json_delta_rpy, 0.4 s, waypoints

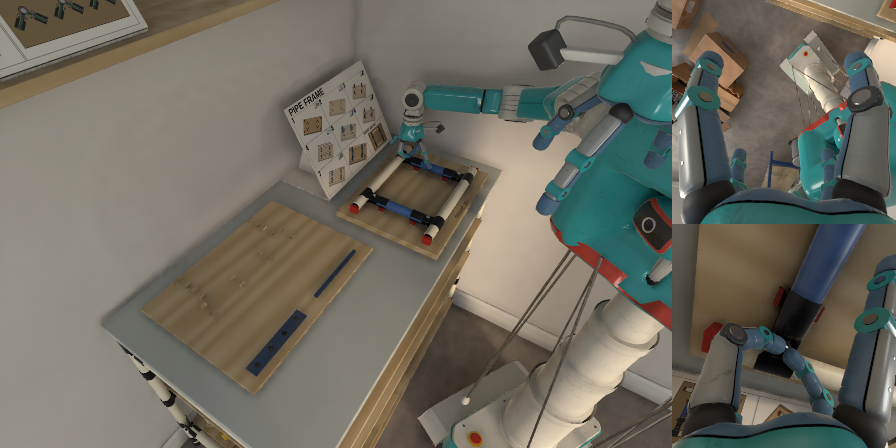R 45 -747 849, -3 6 -100, 99 14 -3, 3, tips 0 -8 111, 91 0 113, 0 8 110, -92 0 112. L 417 -17 1390, 0 0 -100, 0 -100 0, 126, tips 0 73 123, 73 0 123, 0 -73 123, -73 0 123. Base. Camera 770 129 1616, -33 -64 -70, -89 45 0

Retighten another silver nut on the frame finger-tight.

{"right": {"position": {"x": 0.3, "y": -0.1, "z": -1.6}, "rotation": {"roll": -1.1, "pitch": 1.6, "yaw": -29.8}, "grip": 0.00, "thumb": {"thumb_x": 0.0, "thumb_y": 8.0, "thumb_z": -6.1}, "index": {"index_x": -10.0, "index_y": 0.0, "index_z": 5.5}, "middle": {"middle_x": 0.0, "middle_y": -12.0, "middle_z": -8.8}, "ring": {"ring_x": 8.0, "ring_y": 0.0, "ring_z": 5.7}}, "left": {"position": {"x": 0.3, "y": -0.5, "z": -0.1}}, "base": {"forward": 0.0, "left": -0.1, "turn_left": 0.0}}
